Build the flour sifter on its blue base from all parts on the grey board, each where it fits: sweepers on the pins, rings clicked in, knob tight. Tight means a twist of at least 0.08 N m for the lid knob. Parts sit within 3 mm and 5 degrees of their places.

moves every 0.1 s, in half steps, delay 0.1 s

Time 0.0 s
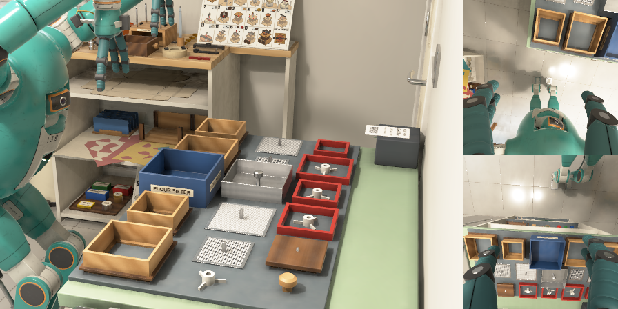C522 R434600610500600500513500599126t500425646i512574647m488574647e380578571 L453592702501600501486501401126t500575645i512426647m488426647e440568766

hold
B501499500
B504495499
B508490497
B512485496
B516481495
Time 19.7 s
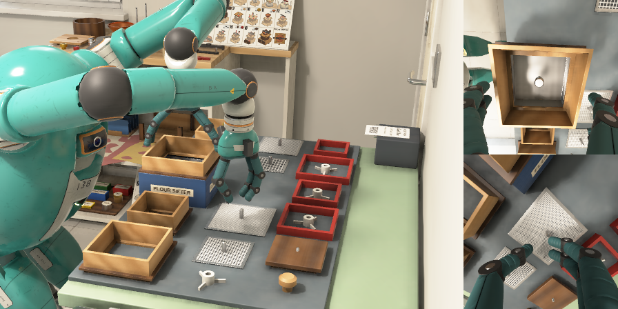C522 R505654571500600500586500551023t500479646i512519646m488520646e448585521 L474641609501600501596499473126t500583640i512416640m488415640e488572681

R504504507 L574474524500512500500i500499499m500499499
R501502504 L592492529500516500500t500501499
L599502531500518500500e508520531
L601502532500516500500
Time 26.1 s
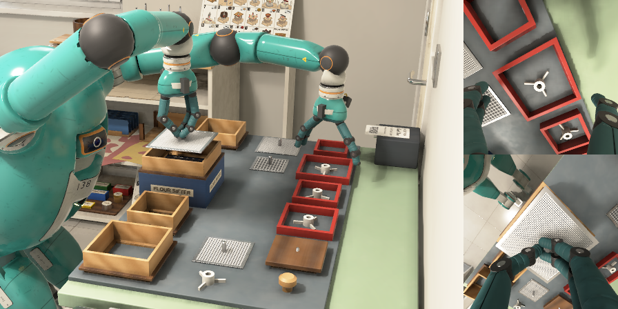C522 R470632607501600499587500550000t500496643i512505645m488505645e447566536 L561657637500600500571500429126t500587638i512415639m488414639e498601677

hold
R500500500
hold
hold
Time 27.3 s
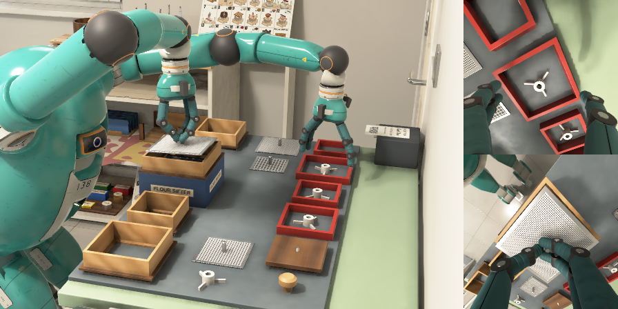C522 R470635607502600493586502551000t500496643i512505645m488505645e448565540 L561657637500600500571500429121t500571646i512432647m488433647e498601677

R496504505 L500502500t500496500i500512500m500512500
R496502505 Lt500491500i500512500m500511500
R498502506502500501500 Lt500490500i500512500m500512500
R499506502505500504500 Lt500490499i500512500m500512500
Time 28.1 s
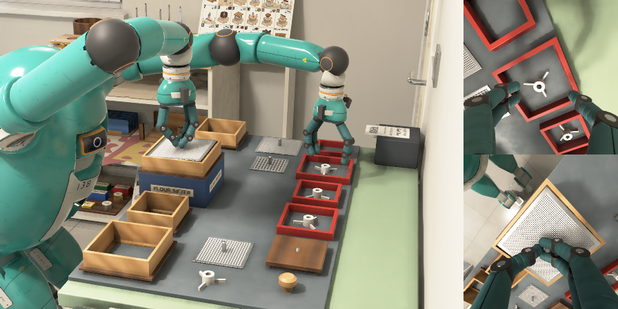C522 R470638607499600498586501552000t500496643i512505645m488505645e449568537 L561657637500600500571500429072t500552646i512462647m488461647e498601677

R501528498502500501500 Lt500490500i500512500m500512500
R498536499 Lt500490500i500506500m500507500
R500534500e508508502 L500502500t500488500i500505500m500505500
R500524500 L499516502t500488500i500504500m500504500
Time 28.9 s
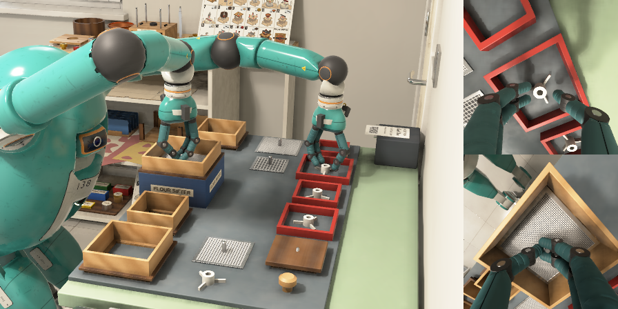C522 R470648607499600500586501552000t500496643i512505645m488505645e451572537 L561664638500600501571500429033t500528645i512478646m488478646e499604678

Lt500490498i500505499m500505499
Lt500500501i500496501m500496501
Li500496501
Rt500488502i500511502m500498498 L500500500499500502500
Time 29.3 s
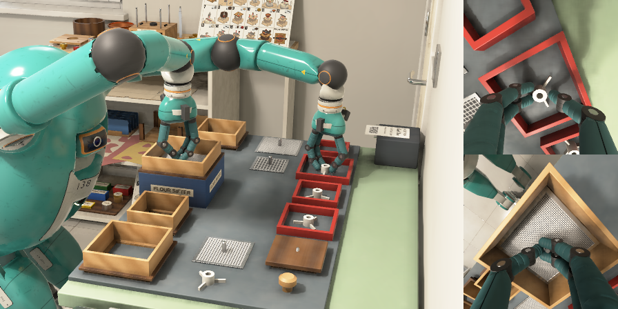C522 R470647607499600500586501552000t500496643i512505645m488505645e451572537 L561666637500600500571500429024t500522645i512480646m488480646e499605679

Ri500510501
Ri500510501m500498499
Ri500510501 Li500499500m500499500
Ri500511501m500498499
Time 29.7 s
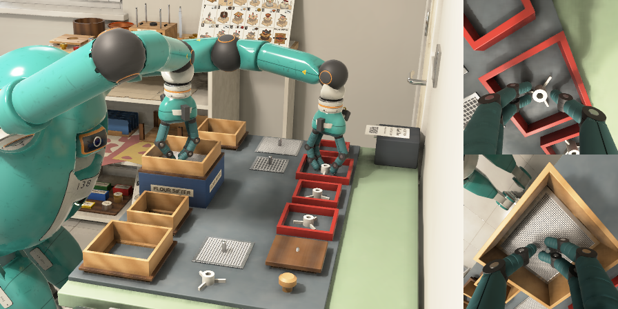C522 R470648607499600500586501552007t500485645i512515646m488503643e451572537 L561666637500600500571500429029t500524645i512478647m488478647e499605678

Ri500506501m500498499
Ri500501500m500498499
Ri500498500m500499500
Ri500497500
Rm500501501
Rm500502501
Rm500503501
hold
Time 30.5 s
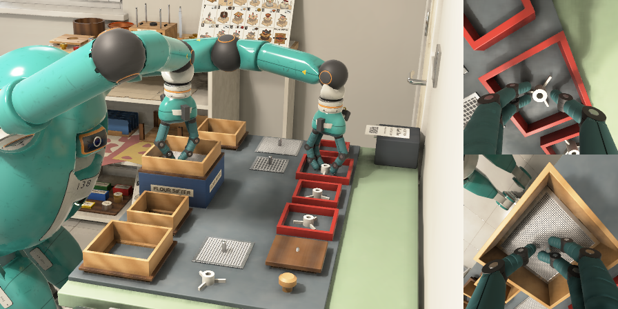C522 R470647607499600500586501552010t500484645i512520647m488503643e451572537 L561666637500600500571500429029t500524645i512477647m488477647e499605678

Rt500496500m500516503 Lt500496500i500504500m500504500
Lt500495500i500505500m500505500
Lt500495500i500505500m500505500
Lt500495500i500505500m500505500
Lt500495500i500505500m500505500
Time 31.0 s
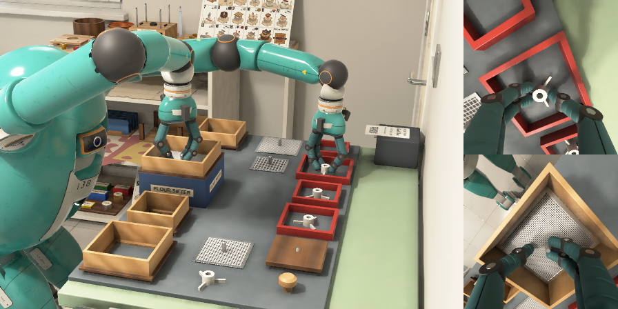C522 R470647607499600500586501552021t500480645i512520647m488517646e451572537 L561666637500600500571500429021t500519645i512481647m488481647e499605678

Lt500495500i500505500m500505500
Lt500495500i500505500m500505500
Lt500497499i500503499m500502499
Lt500492496i500507497m500506497
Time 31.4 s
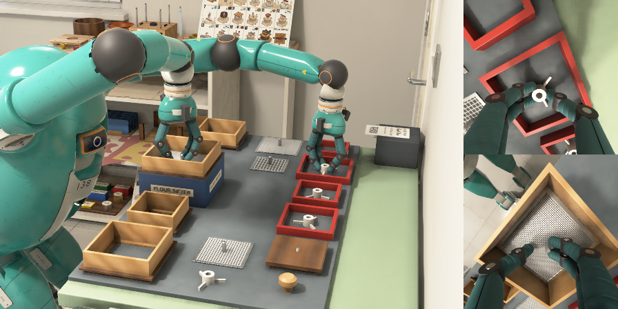C522 R470647607499600500586501552022t500480645i512520647m488519646e451572537 L561666637500600500571500429013t500515646i512485647m488485647e499605678

Lt500486493i500511495m500510495
R500496500 L500498500t500485493i500511495m500511496
R500480500 L500480500i500512495
R501458498 L496458499
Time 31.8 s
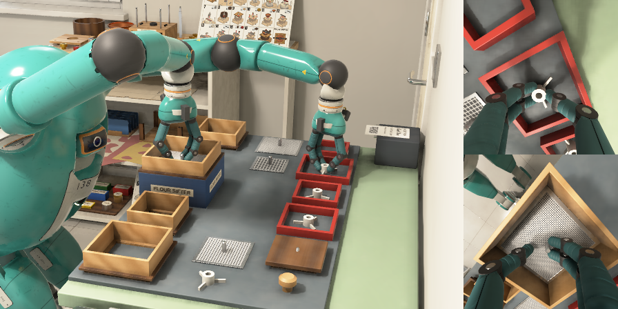C522 R470647607499600500586501552022t500480645i512520647m488519646e451572537 L561666637500600500571500429010t500514645i512486646m488487646e499605678

R499440489500498500500 L481446492
R494436477500494500500 L460444486
R487456446500484500500e460490451 L434450477e490450543
R481484415500476500500e449504425 L413454470
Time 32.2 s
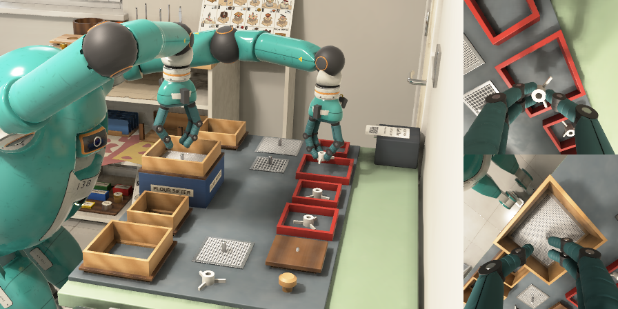C522 R470636605499600500585501553022t500480645i512520647m488519646e447569534 L557655636500600500571500429010t500514645i512486646m488487646e498599681

R475498399500472500500 L403458468
R475502399500470500500 L402456465
R475510401498470499500 L402458465
R476518403498472499500 L402456465
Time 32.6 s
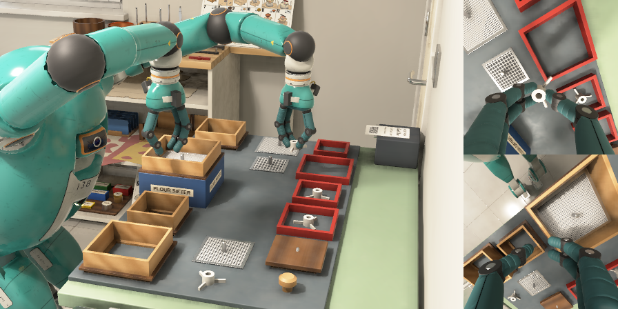C522 R465634585499600501572500569022t500480645i512519647m488519646e435572516 L537646629501600500571500429010t500514645i512486646m488487646e495589691

R476526403498472499500e425532435 L401458467
R477530402498472499500e420534439 L401462467
R475530399498472499500e414538444 L397468466
R475530401499472502500e412538452 L398474464
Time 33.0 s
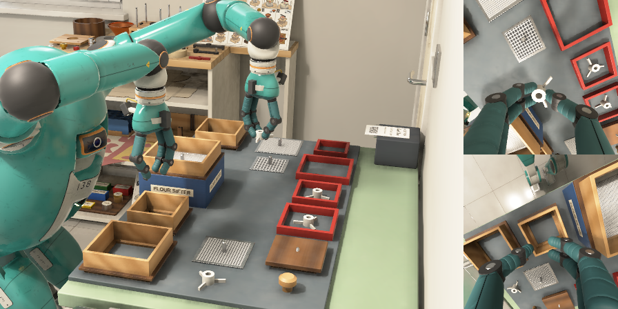C522 R460639564500600500556500583022t500480645i512519647m488519646e419580501 L516638622501600500571500429010t500514645i512486646m488487646e492582693

R475532401499470502500e411536462 L395486465
R477530402498470499500 L395494465
R479528408498472499500 L394498465
R479524421498478499500 L397504468
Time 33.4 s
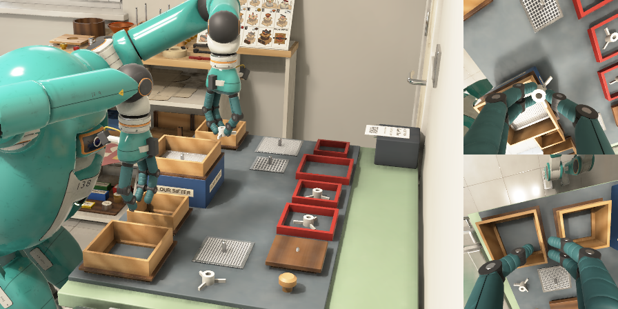C522 R455646543500600500537500593022t500480645i512519647m488519646e399587492 L494634615501600500571500429010t500514645i512486646m488487646e489576689

R486516448498484499500 L410514472499502502500
R495508474 L433524479e495490467
R500502492 L466524488
R501500498 L488518497
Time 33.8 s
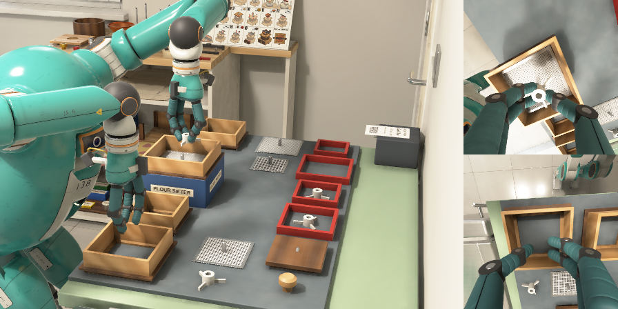C522 R452649531500600500526500597022t500480645i512519647m488519646e389591490 L475637609501600500570500429010t500514645i512486646m488487646e488573682

R500500500500498500500 L498510499
L500504500
hold
hold
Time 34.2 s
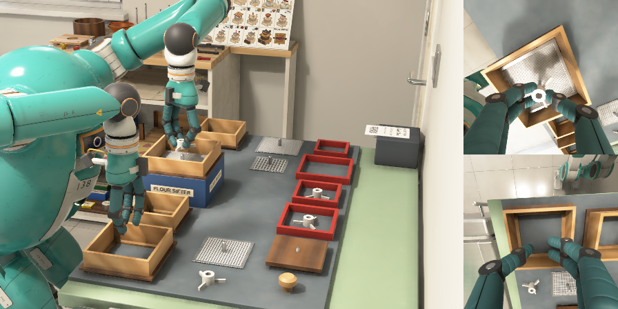C522 R452649530500600500525500597022t500480645i512519647m488519646e388591490 L473639608500600500570500429010t500514645i512486646m488487646e488573681

hold
L502508501502494501500
L502516501504490501500
L502518501503490503500
L500514500501492502500
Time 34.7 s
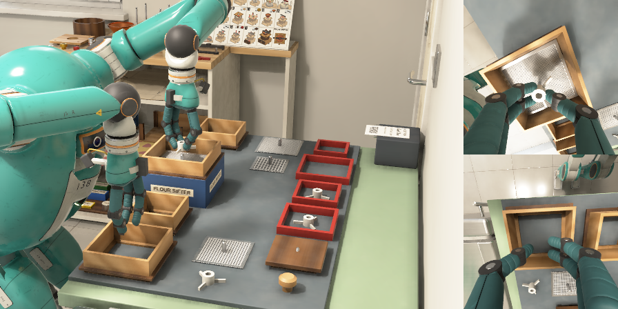C522 R452649530500600500525500597022t500480645i512519647m488519646e388591490 L473641608500600501573501432010t500514645i512486646m488487646e489574680

L500510500502494501500
L500510500
L500508500500500500500
L500510500
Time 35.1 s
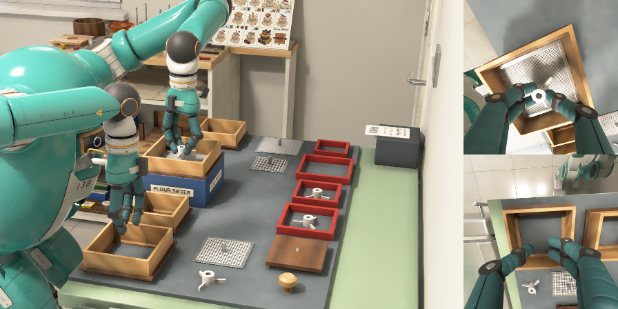C522 R452649530500600500525500597022t500480645i512519647m488519646e389591490 L474643608499600503576503435010t500514645i512486646m488487646e489575679

L502514501
L502520501
L502520501
L500518500
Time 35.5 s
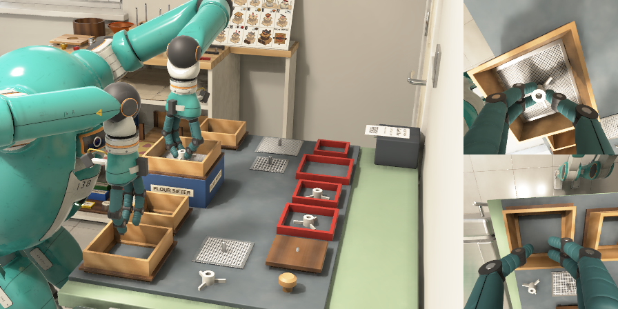C522 R452649530500600500525500597022t500480645i512519647m488519646e389591490 L474646609498600502576503435010t500514645i512486646m488487646e490576679

L500510500
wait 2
Lt500493497i500506498m500505498
Lt500500499i500501500m500501500
Lt500501500i500499500m500499500
Lt500502500i500497500m500497500
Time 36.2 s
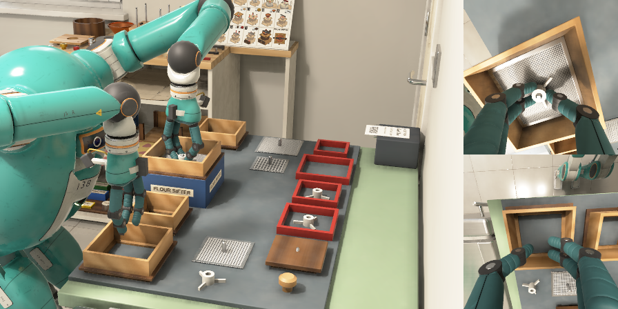C522 R452649530500600500525500597022t500480645i512519647m488519646e389591490 L474649609498600502576503435012t500515645i512486647m488486646e491577679

Lt500503500i500496500m500496500
hold
hold
Lt500501500m500499500
Lt500501500m500499500
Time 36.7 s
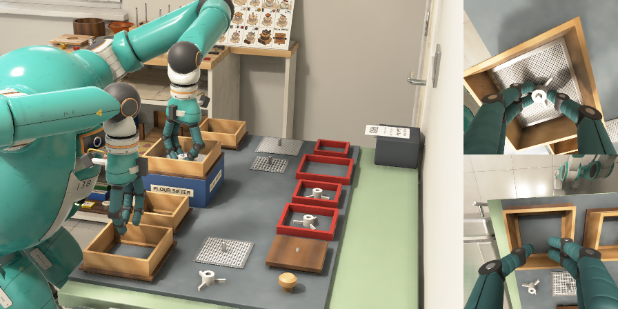C522 R452649530500600500525500597022t500480645i512519647m488519646e389591490 L474649609498600502576503435019t500519645i512481647m488482646e491577679

L500498500
L500488500t500501501
L500468500
L506448502
L515436504
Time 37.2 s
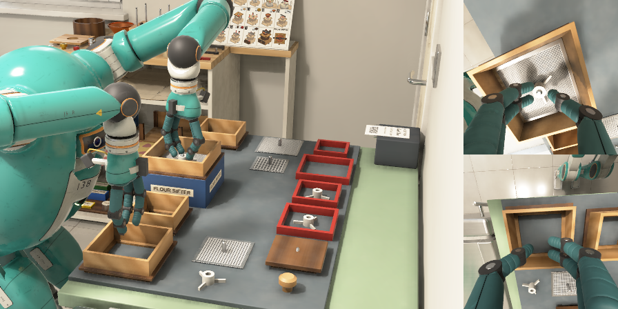C522 R452649530500600500525500597022t500480645i512519647m488519646e389591490 L474644609499600502576503435021t500520646i512481647m488481646e490576679

L540446514500504500500
L574472524500510500500e500502535
L599494531500512500500
L605500533500510500500
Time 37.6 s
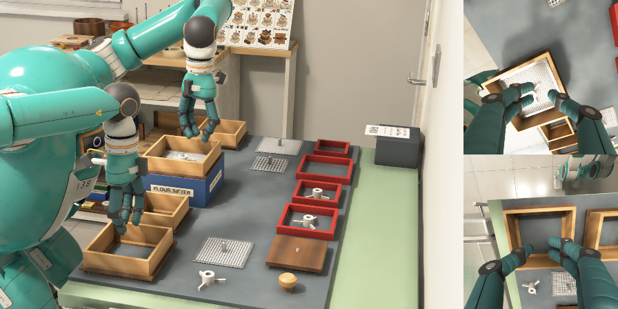C522 R452649530500600500525500597022t500480645i512519647m488519646e388591490 L485635612498600502573503431021t500520646i512481647m488481646e489574684

L603504532501510498500
L603508532499510498500
L601516533499512498500
L599528533501512498500
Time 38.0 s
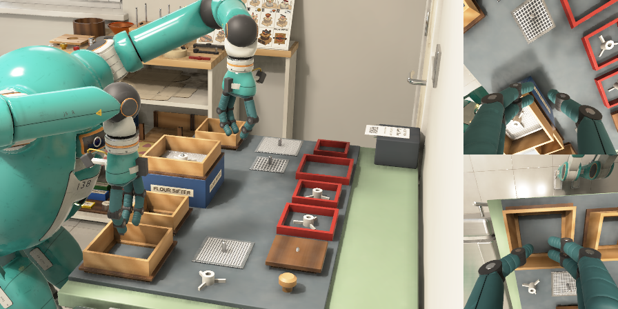C522 R452649530500600500525500597022t500480645i512519647m488519646e388591490 L508636619499600501567502426021t500520646i512481647m488481646e491580690

L597536530501512498500
L595538530499510498500e511528499
L597538532499510498500e510526495
L597540532499510498500
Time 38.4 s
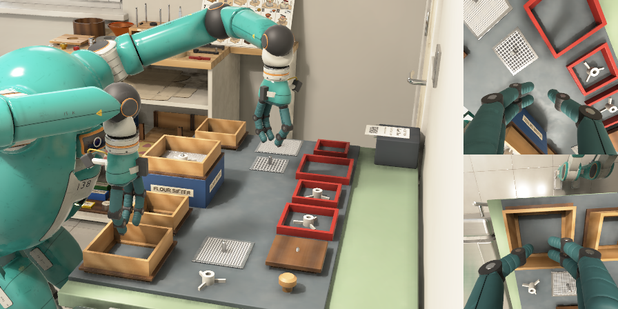C522 R452649530500600500525500597022t500480645i512519647m488519646e389591490 L529644626499600501561502421021t500520646i512481647m488481646e494587691

L595538530499510498500
L597540530501512498500
L592536529501510498500
L584534526499510498500
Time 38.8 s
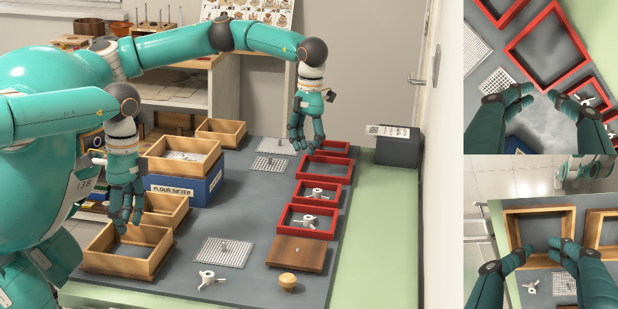C522 R452649530500600500525500597022t500480645i512519647m488519646e389591490 L549652633499600501554501416021t500520646i512481647m488481646e497594686

L563524520499508498500
L536514511
L516506503
hold
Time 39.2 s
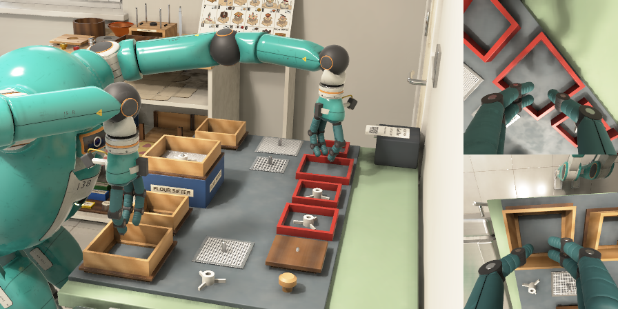C522 R452649530500600500525500597022t500480645i512519647m488519646e389591490 L561657637499600500550501414021t500520646i512481647m488481646e498601677

L502500501
hold
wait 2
Lt500508500i500492500m500492500
L500504500t500516500i500484500m500484500
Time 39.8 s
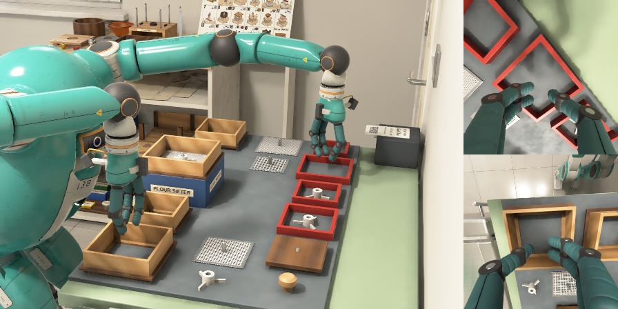C522 R452649530500600500525500597022t500480645i512519647m488519646e389591490 L561657637500600500551500414021t500520646i512481647m488481646e498601676

L501518498t500523500i500477500m500477500
L502534501t500526500i500474500m500474500
L502540501t500521500i500478500m500478500
L502538501t500512499
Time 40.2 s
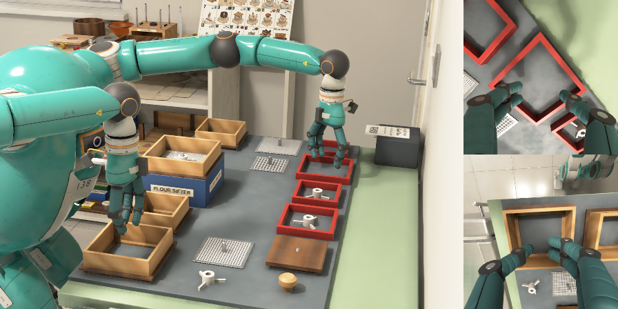C522 R452649530500600500525500597022t500480645i512519647m488519646e388591490 L561660637500600500550500414066t500543646i512459647m488459647e498603676

L500522500t500505499i500494499
hold
hold
hold
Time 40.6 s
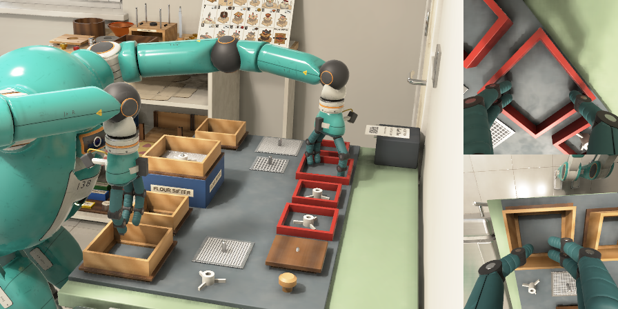C522 R452649530500600500525500597022t500480645i512519647m488519646e388591490 L561665637500600500551500414092t500555645i512446646m488446647e499605677

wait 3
Lt500499502i500493500m500492500
Lt500498503i500493501
Lt500499502i500494500m500493500
Lt500503501i500494500m500493500
Lt500505501i500494500m500494500
